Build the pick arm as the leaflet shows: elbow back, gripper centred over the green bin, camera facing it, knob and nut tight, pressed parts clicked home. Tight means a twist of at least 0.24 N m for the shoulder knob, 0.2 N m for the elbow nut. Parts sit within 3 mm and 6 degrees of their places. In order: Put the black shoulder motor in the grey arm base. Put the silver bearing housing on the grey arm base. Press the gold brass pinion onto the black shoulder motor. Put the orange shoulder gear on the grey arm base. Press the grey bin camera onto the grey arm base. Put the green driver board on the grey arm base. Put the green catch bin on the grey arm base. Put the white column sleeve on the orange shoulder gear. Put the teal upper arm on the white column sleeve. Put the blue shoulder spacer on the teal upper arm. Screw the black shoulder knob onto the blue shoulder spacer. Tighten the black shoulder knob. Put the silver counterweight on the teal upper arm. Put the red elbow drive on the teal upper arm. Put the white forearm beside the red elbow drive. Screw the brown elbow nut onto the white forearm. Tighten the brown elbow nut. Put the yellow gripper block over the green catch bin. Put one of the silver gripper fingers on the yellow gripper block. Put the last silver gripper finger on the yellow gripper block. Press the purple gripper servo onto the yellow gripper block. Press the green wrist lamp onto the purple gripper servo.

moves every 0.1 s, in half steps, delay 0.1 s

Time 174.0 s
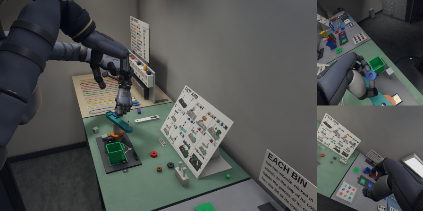C528 R473560390500600500593500537023t514521624i515574625m506543574r490540566l479539559e429563324 L451649507471595494478500598015t517476607i518437609m507455563r490457557l478458551e396591576

L481536560500514502500
L491544525500506502500t499498499i501507497m500500499r499500499
L497530505t499499499i501506497
Lt499501499i501504498m500500501r500500501l501500501
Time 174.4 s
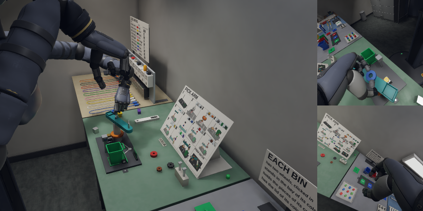C528 R473560390500600500593500537023t514521624i515574625m506543574r490540566l479539559e429563324 L447656518469595496487500599015t517477607i518437609m507455563r490457556l478458551e393592577

Li501505498m500500503r500501502l501501502
Lt500500499m500501504r500501503l501501503
L500500500
L504504499501500498500
